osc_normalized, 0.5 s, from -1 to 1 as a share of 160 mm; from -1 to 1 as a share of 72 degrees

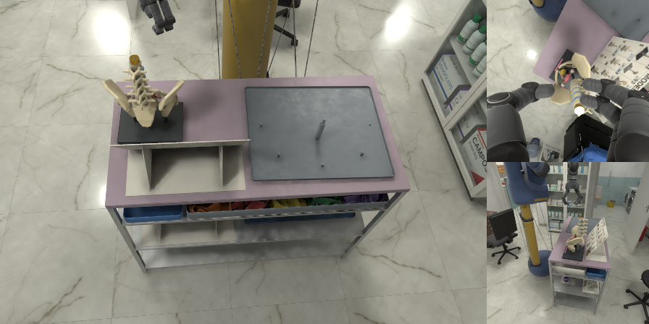R 155 -722 1318, 0 0 -100, 99 -15 0, 43, tips 0 -33 159, 15 32 160, -15 32 160. Base. Camera 1013 -1221 2159, -34 38 -86, 67 74 6

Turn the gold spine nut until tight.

done
